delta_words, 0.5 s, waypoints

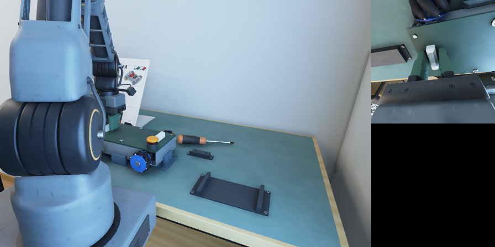R -237 278 702, -2 100 0, 92 2 -38, 25. Base. Camera 362, 1 35 94, 100 -3 0

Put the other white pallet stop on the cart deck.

R right 1 up 15 near 1 tipright 1 open 46 B500500500
